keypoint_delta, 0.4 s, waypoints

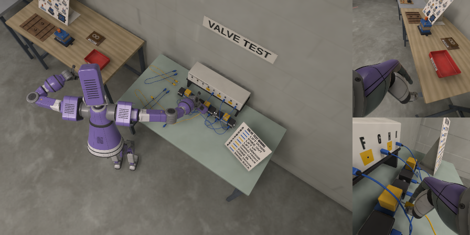R 283 2089 1012, 7 95 31, 79 14 -60, 3, tips 16 34 124, 16 58 125, 7 45 63, -11 43 56. L -758 1954 1242, 57 79 24, 77 -42 -47, 13, tips 15 -27 124, 15 -67 125, 6 -43 74, -10 -40 66. Base. Camera 2198, 2 91 41, 100 -2 0

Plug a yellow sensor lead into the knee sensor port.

R504498508498503490491502496t501510497i501490496m500499501r500500500 L500500500t500500500i500500500m500499500r500500500 B500500500
